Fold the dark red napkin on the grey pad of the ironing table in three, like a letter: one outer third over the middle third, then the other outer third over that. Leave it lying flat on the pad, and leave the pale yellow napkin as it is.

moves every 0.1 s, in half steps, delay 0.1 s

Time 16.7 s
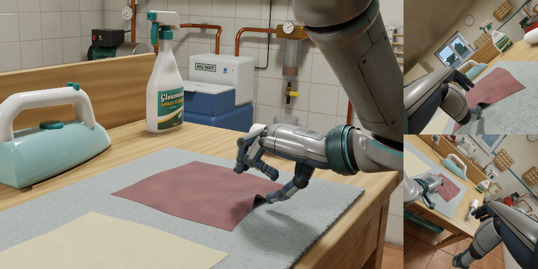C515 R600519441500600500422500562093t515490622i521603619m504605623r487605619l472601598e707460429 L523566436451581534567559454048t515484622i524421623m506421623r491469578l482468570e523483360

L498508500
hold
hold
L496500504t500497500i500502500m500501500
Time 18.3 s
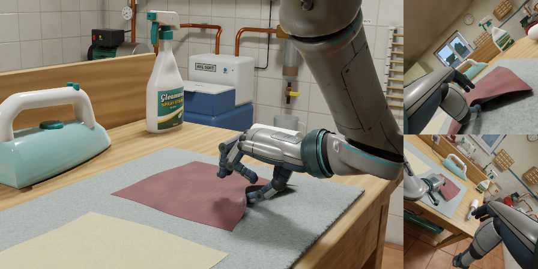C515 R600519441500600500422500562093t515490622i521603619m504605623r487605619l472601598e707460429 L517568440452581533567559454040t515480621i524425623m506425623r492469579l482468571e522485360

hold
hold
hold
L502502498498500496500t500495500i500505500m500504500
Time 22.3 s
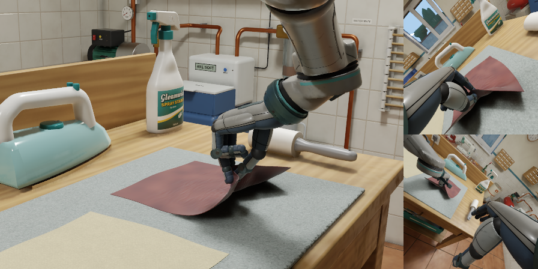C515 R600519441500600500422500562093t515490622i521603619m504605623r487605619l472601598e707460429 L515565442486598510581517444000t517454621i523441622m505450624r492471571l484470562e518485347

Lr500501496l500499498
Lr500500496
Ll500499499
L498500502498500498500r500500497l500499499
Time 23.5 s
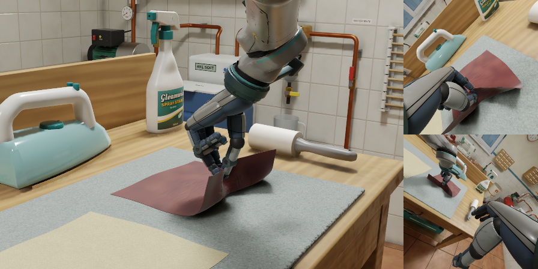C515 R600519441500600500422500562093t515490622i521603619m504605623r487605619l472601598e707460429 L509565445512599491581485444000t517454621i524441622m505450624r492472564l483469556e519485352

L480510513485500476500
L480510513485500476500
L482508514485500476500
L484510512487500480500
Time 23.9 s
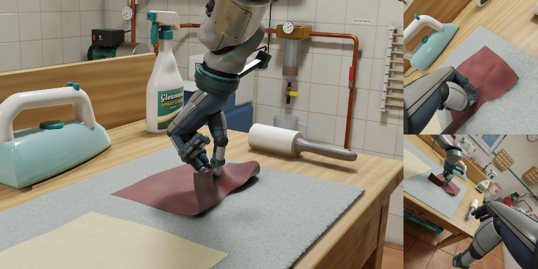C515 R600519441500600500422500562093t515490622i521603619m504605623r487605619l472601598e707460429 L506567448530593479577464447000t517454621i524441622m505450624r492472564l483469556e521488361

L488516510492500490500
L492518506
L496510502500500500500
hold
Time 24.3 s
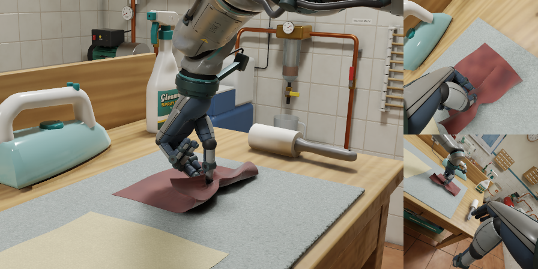C515 R600519441500600500422500562093t515490622i521603619m504605623r487605619l472601598e707460429 L503570450539588473573453450000t517454621i524441622m505450624r492472564l483469556e523492368

hold
hold
hold
hold
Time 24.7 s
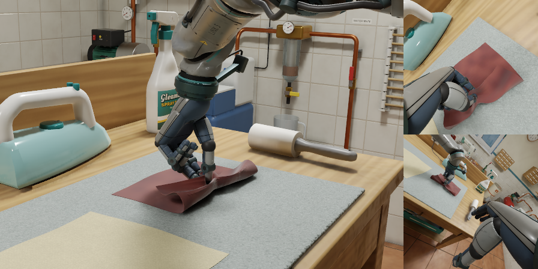C515 R600519441500600500422500562093t515490622i521603619m504605623r487605619l472601598e707460429 L503570450539588473573453450000t517454621i524441622m505450624r492472564l483469556e523492368

hold
hold
hold
hold
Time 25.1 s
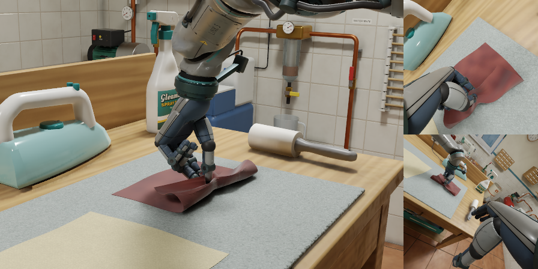C515 R600519441500600500422500562093t515490622i521603619m504605623r487605619l472601598e707460429 L503570450538588473573453450000t517454621i524441622m505450624r492472564l483469556e523492368

hold
hold
hold
hold
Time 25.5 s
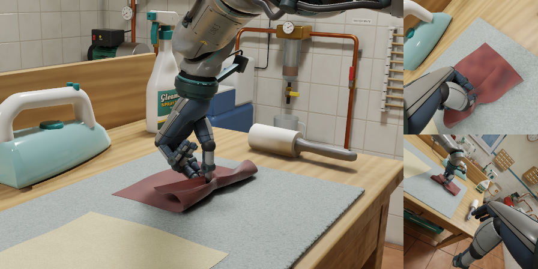C515 R600519441500600500422500562093t515490622i521603619m504605623r487605619l472601598e707460429 L503570450538588473573453450000t517454621i524441622m505450624r492472564l483469556e523492368

hold
L502498498506500508500t499491496r500499500l500500501
L504494496512500516500t499498498i500501500m501503497r500500503l500500502
L506490494512500518500t498510501i500497501m501490499r500499509l500499507
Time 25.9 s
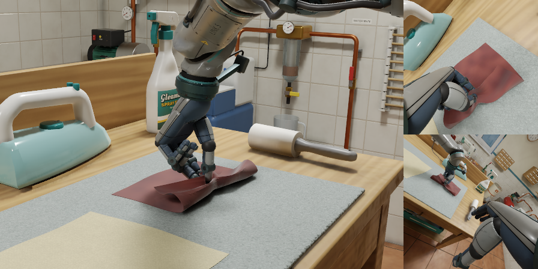C515 R600519441500600500422501562093t515490622i521603619m504605623r487605619l472601598e707460429 L503570450536590475574456449000t517454621i524441622m505450624r492472564l483469556e523491367

L506490496512500518500t497511501i500499500m501487501r500499507l500499513
L504494498513500520500t496520501i500492500m500482500r500499505
L500500500515500522500t498510500i500498500m500492499r500499503
L498500502515500522500t500512500i500491500m500491498r499499503
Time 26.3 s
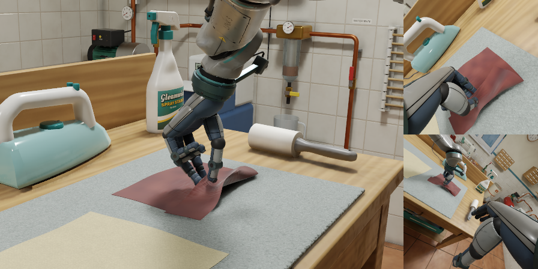C515 R600519441500600500422500562093t515490622i521603619m504605623r487605619l472601598e707460429 L504568449522596484579472445012t515465622i524438622m506438624r492470573l482469567e521488360

L498498500515500522500t500504500i500496500m500497499r499499503l500499502
L494490502515500522500t500509500i500490500m500491500r499499503l500499502
L494484506513500520500
L496488504508500512500m500495500
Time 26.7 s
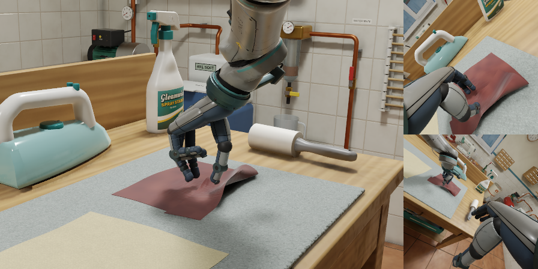C515 R600519441500600500422501562093t515490622i521603619m504605623r487605619l472601598e707460429 L503567450505600496582493443030t515475622i524430623m506430623r491469577l481468570e520486356

hold
hold
hold
L505496524506500506500t501503500i500498500m500498500
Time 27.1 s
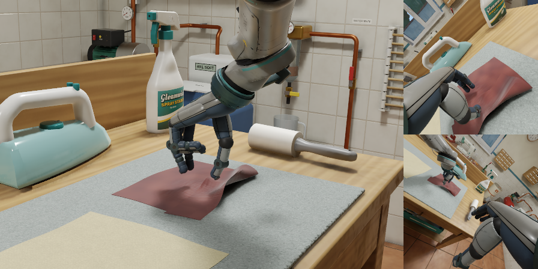C515 R600519441500600500422500562093t515490622i521603619m504605623r487605619l472601598e707460429 L502566451500600500582500443040t514480622i524425623m506425623r491469578l481468570e520485355

L513492550510500512500t501505500i500495500m500495500
L518490563510500516500
L518492563510500516500t500505500i500495500m500495500
L516490558512500516500
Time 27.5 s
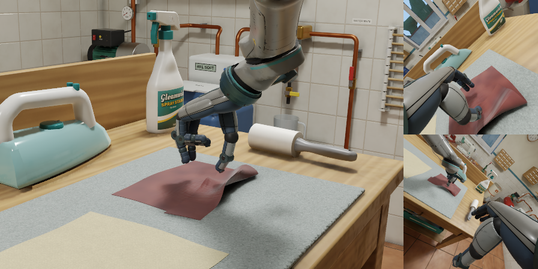C515 R600519440500600500422500562093t515490622i521603619m504605623r487605619l472601598e707460429 L504564459493600505582509443048t515484622i524421623m506421623r491469578l481468570e523484363

L515492552510500514500
L509504532506500508500m500499500
L504518512e502514512
L500526500e496518504
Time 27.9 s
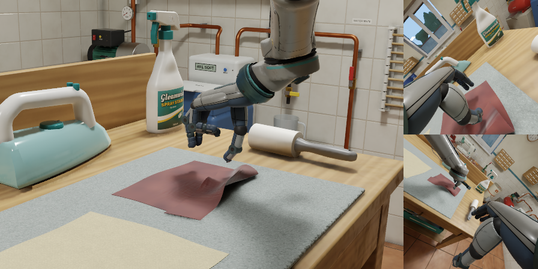C515 R600519441500600500422500562093t515490622i521603619m504605623r487605619l472601598e707460429 L507563470483598511581520445054t515487622i524418623m506418623r491469578l481468570e527484372

L498526498
L498526500
L502522500
L510516496
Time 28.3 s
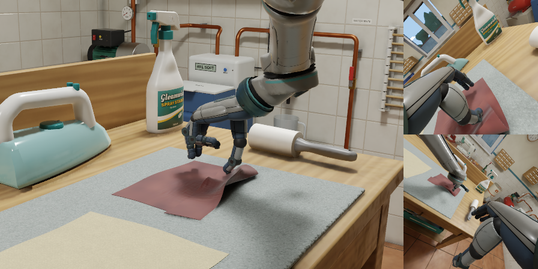C515 R600519440500600500422501562093t515490622i521603619m504605623r487605619l472601598e707460429 L506569470483598512581520445054t515487622i524418623m506418623r491469578l481468570e527488373

L518508492
L520506491t501504501
L520506491t501506501
L522506491t502507501
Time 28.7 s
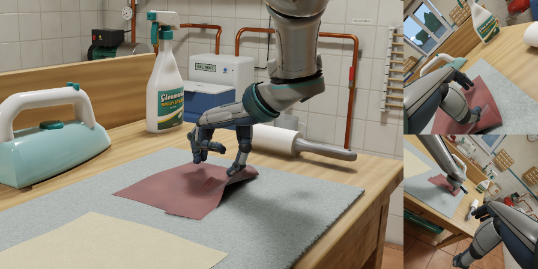C515 R600519440500600500422500562093t515490622i521603619m504605623r487605619l472601598e707460429 L509570469483598512581521445050t514483621i524418623m506418623r491469578l481468570e527487374

L524506489t502509502
L524506489t502510502
L520504491t502510502
L514498494t502510501
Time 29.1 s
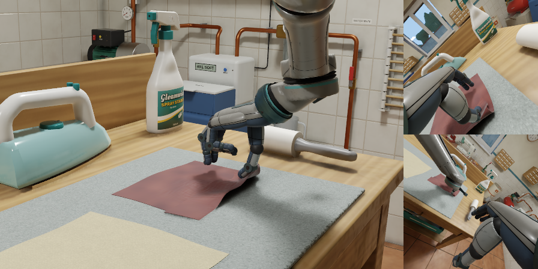C515 R600519440500600500422500562093t515490622i521603619m504605623r487605619l472601598e707460429 L514570468483598512581521445051t515484622i524418623m506418623r491469578l481468570e527486373

L506488496t502510501
L502480500t501508500
L500476500t500501500
L500474500t499496499
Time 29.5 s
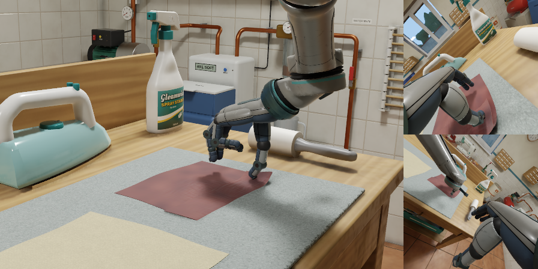C515 R600519441500600500422501562093t515490622i521603619m504605623r487605619l472601598e707460429 L516568467483598512581520445060t516493623i524418623m506418623r491469578l481468570e528484372

L500476500t499494499
L500486500
Lt499498500
hold
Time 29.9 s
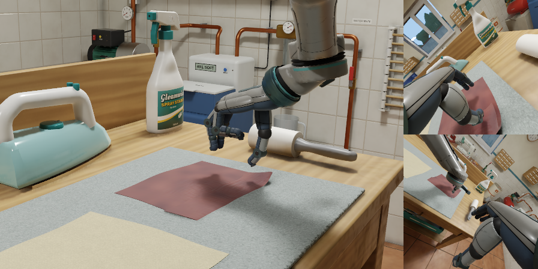C515 R600519441500600500422500562093t515490622i521603619m504605623r487605619l472601598e707460429 L516563467483598512581520445055t516488622i524418623m506418623r491469578l481468570e528482371

hold
L516502496
L532504493
L538506493
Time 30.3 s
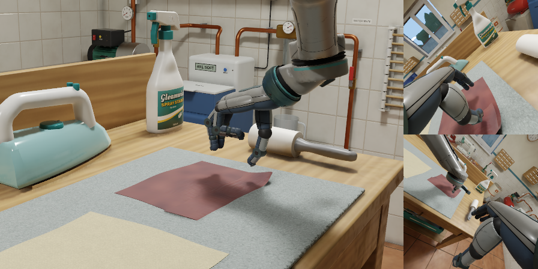C515 R600519441500600500422501562093t515490622i521603619m504605623r487605619l472601598e707460429 L517563466483598512581520445055t515488622i524418623m506418623r491469578l481468570e528482371

L536508493
L522512497
L506516500
L500520500500500500500e496516504
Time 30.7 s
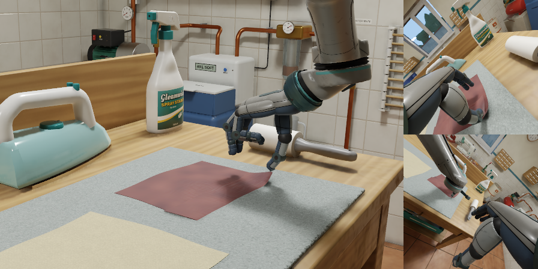C515 R600519441500600500422500562093t515490622i521603619m504605623r487605619l472601598e707460429 L524565465483598512581521444055t515488622i524418623m506418623r491469578l481468570e529481373

L500520500
L498520498
L500518500
L500512500
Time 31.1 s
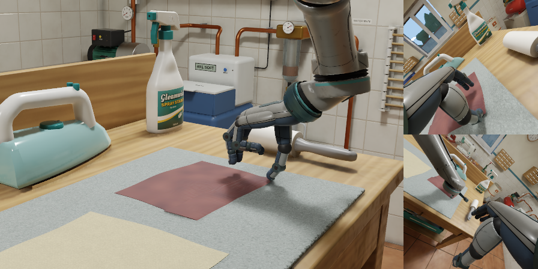C515 R600519441500600500422501562093t515490622i521603619m504605623r487605619l472601598e707460429 L524569465483598512581521444055t515488622i524418623m506418623r491469578l481468570e529484374

hold
hold
Lt501500500
L498504500t502500500
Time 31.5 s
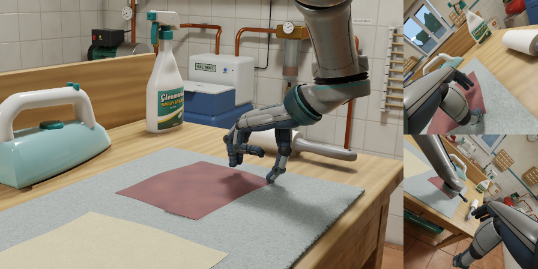C515 R600519440500600500422500562093t515490622i521603619m504605623r487605619l472601598e707460429 L524570465483598512581521444055t514487622i524418623m506418623r491469578l481468570e529484374

L498494500
L498482500
L500472500
L496470502500500500500t499500500
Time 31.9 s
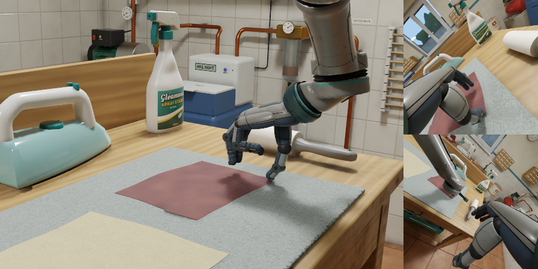C515 R600519441500600500422501562093t515490622i521603619m504605623r487605619l472601598e707460429 L524568465483598512581520444055t516487622i524418623m506418623r491469578l481468570e529483373

L478478509492502492500
L455488519486504482500
L439496526483504474500
L431498528481504471500
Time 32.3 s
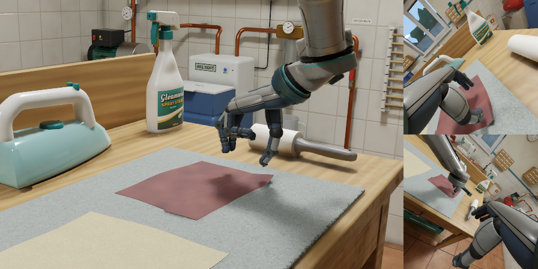C515 R600519440500600500422500562093t515490622i521603619m504605623r487605619l472601598e707460429 L520563467489599507581512442055t515487622i524418623m506418623r491469578l481468570e528482372

L435502528481504473500
L449506523485504478500
L474504513492504488500
L490502504498502496500
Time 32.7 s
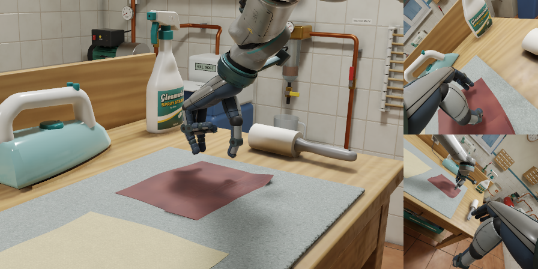C515 R600519441500600500422500562093t515490622i521603619m504605623r487605619l472601598e707460429 L507564472509599492579488440055t515487622i524418623m506418623r491469578l481468570e529489377

hold
hold
L504512498
L506524496500502500500
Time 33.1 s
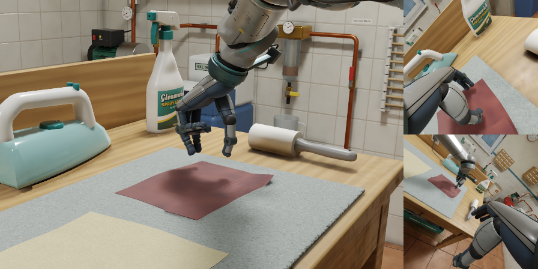C515 R600519440500600500422500562093t515490622i521603619m504605623r487605619l472601598e707460429 L506564473511599491578486440055t515487622i524418623m506418623r491469578l481468571e529490378

L504526498
L500520500
L500518500
L500516498
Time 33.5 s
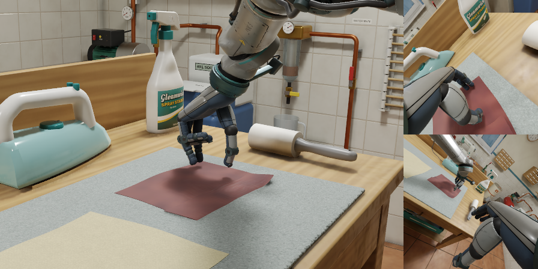C515 R600519441500600500422501562093t515490622i521603619m504605623r487605619l472601598e707460429 L506569472511599491578486439055t515487622i524418623m506418623r491469578l481468571e529492378

L496510492
L492508482
L489508476
L487508476m499499501
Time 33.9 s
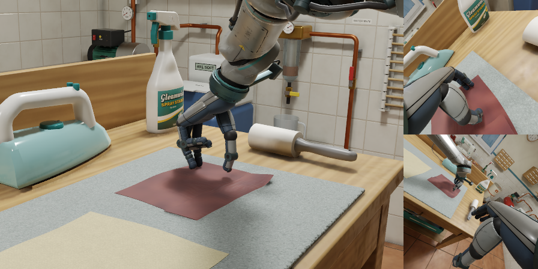C515 R601519441500600500422500562093t515490622i521603619m504605623r487605619l472601598e707460429 L506570471510599492578487439055t515487622i524418623m507418622r491469578l481468571e528492377

L485508476
L487506476
L490498484m499498501
L492490494
